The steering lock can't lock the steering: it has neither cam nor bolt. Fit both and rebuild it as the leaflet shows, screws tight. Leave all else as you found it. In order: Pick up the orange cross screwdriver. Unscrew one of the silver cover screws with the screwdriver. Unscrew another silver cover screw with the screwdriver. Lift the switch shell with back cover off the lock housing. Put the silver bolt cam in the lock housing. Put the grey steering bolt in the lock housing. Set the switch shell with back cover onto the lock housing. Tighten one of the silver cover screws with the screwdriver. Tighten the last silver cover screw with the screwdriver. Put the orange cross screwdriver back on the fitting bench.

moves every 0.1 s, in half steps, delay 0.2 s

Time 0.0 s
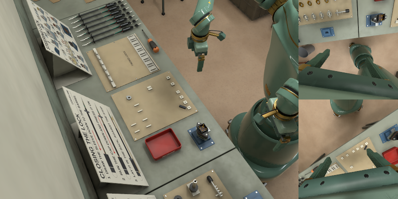C555 R540730456501600500511500401110e563671525 L589714360500600499488501599110e656645335

hold
R502492500 L502492500e502488506
R502476500e508478499 L504478500e507466515
R504460502500500502500e514462497 L504462502500500502500e508448519
R504450502e516454497 L504450502e508440519
R502446500e516452495 L502446500e505442518
R500454500e514456495 L500454500e501450512
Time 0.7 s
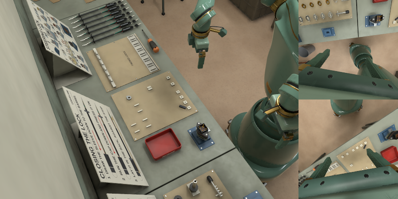C555 R540724457500600500511500401110e565666525 L590708360499600500489500599110e657639338

R498462500e512462495 L500462500e497454506
R498474500e508468495 L498472500e492456501
R500490500500500498500e504482496 L498488500500500500500e490472499
R500500500 Le494492498
hold
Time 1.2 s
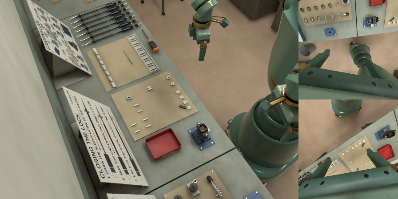C555 R540714456500600500511500401110e568655524 L589697360499600499489500599110e657625340

hold
L502496500
hold
B502499502
B505498506
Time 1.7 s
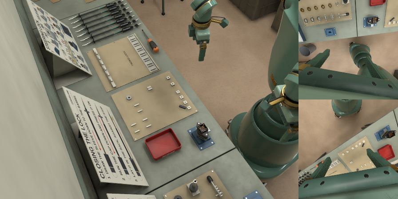C555 R540714456501600500511500401110e568654523 L589698360500600500488500599110e656624340

B508497510
B512496515
B516495519
B518493522
B521492525
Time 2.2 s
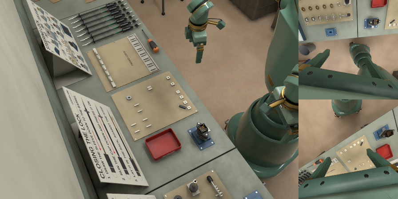C555 R535714453501600500515500401110e562654521 L588697358499600500485500599110e656624341

B523492528
B525492530
B526491531
B527490532
B528490533
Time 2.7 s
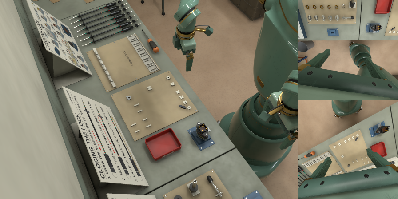C555 R523714442501600500525500403110e544654514 L585698353499600500475500597110e655624343

B528491533
B527491532
B525491530
B524492529
B522493526
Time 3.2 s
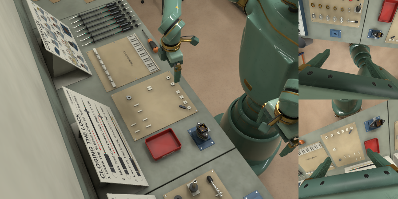C555 R510714428501600501536500407110e522654502 L582698347500600500463500593110e653624346

B519493523
B516494520
B513495516
B510496512
B507498508
